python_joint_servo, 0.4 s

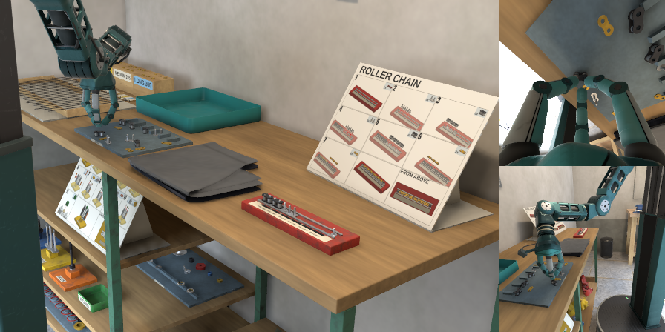R joints -23 32 66 37 -83 112, 515 253 55, 0 0 -100, 2 -100 0, 12, tips 0 -15 152, 12 7 153, -12 7 152. Torso joints 762. Base. Camera -835 -966 551, 83 45 -33, 49 -87 3
arm.servo_j([-0.396, 0.554, 1.154, 0.648, -1.442, 1.946])
arm.gripper.move(0.012)
arm.move_thumb(0.000, -0.015, 0.152)
arm.move_index(0.012, 0.007, 0.153)
arm.move_middle(-0.012, 0.007, 0.152)
torso.move(0.762)
base.move(0.000, 0.000, 0.000)

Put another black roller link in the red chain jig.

arm.servo_j([-0.419, 0.516, 1.222, 0.558, -1.311, 2.195])
arm.gripper.move(0.025)
arm.move_thumb(0.000, -0.020, 0.153)
arm.move_index(0.018, 0.011, 0.153)
arm.move_middle(-0.017, 0.010, 0.153)
